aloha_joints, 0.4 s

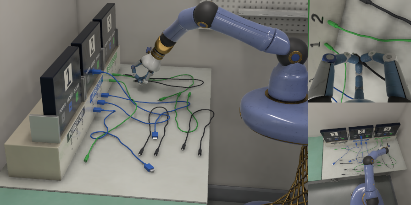R joints -4 64 -50 87 96 43 98, 661 -260 834, 53 -7 -84, -83 12 -54, 9, tips 0 -11 130, 12 4 131, -12 5 132. Torso joints 523. Base. Camera 373 1686 1645, 10 -90 -42, -99 -11 1
[-0.067, 1.115, -0.867, 1.526, 1.673, 0.759, 1.715, 0.06, 0.000, -0.011, 0.130, 0.012, 0.004, 0.131, -0.012, 0.005, 0.132, 0.523, 0.000, 0.000, 0.000]

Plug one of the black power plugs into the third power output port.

[-0.098, 1.102, -0.898, 1.541, 1.663, 0.773, 1.740, 0.00, 0.000, -0.008, 0.128, -0.001, 0.001, 0.123, 0.000, 0.001, 0.123, 0.523, 0.000, 0.000, 0.000]
